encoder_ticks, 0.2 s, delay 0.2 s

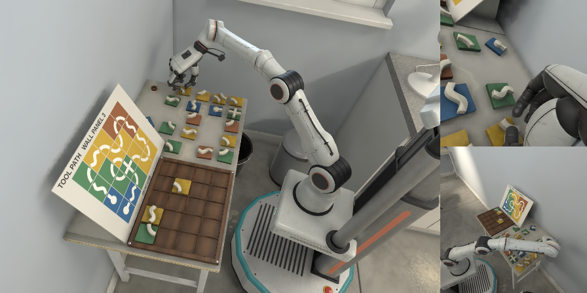R joints 29 50 45 12 95 -113, 760 -214 26, 4 5 -100, 64 76 6, 6, tips 24 47 155, 25 88 157, 9 62 105, -14 57 94, -30 55 85. Torso joints 281. Base. Camera 312 756 930, 14 -62 -77, -93 -35 11
2377,2613,2555,2184,3131,763,6,24,47,155,25,88,157,9,62,105,-14,57,94,-30,55,85,281,0,0,2048

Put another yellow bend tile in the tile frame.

2376,2616,2575,2196,3108,758,4,24,49,155,25,85,157,9,62,105,-14,57,94,-30,55,85,281,0,0,2048
